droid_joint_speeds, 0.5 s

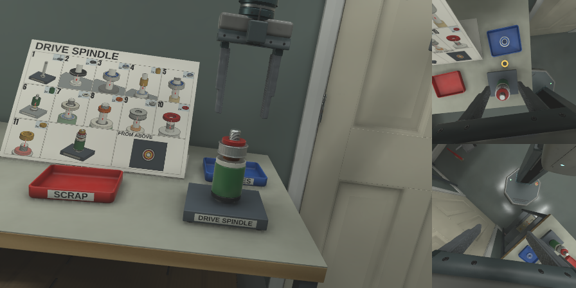R joints -9 145 31 133 -39 64 -129, 371 -240 1244, 0 0 -100, 0 100 0, 128. L joints 97 34 -89 110 -83 92 43, 558 131 1077, 0 0 -100, -55 -83 0, 77. Torso joints 758. Base. Camera 79 562 1173, 76 -60 -26, -59 -80 13

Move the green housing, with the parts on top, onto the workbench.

[-0.01, 0.00, 0.00, 0.00, -0.01, -0.01, 0.00, 0.00, -0.28, 0.09, -0.17, 0.13, -0.34, -0.21, 0.03, 0.40, 0.002, 0.000, 0.000, 0.000]
